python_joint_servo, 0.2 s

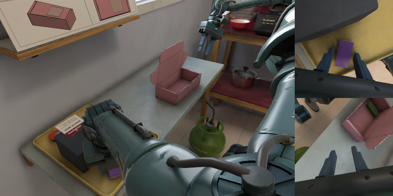R joints 103 62 -112 102 -56 63 -124, 448 -215 120, -3 53 -85, 47 76 46, 36. L joints 50 95 -70 113 88 -59 -12, 356 440 26, 18 -11 -98, -51 -86 0, 45. Torso joints 326. Base. Camera 68 621 475, 54 -61 -58, -76 -65 -2
right.servo_j([1.804, 1.075, -1.950, 1.774, -0.983, 1.092, -2.165])
right.gripper.move(0.036)
left.servo_j([0.879, 1.660, -1.230, 1.978, 1.533, -1.025, -0.211])
left.gripper.move(0.045)
torso.move(0.326)
base.move(0.000, 0.000, 0.000)

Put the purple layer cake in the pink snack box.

left.servo_j([0.877, 1.658, -1.231, 1.978, 1.530, -1.022, -0.210])
